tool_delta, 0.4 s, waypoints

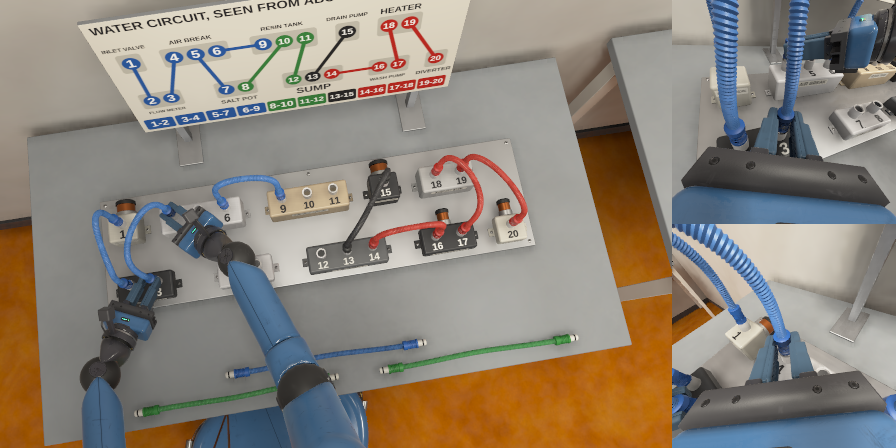R -360 1241 289, -74 42 53, 58 -1 81, 20. L -405 1267 139, 25 42 87, 96 0 -27, 20. Base. Camera 1361, 0 98 21, 100 0 0

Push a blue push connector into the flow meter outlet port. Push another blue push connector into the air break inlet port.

R488500507500499500480 L488501507499499500480 B500500500
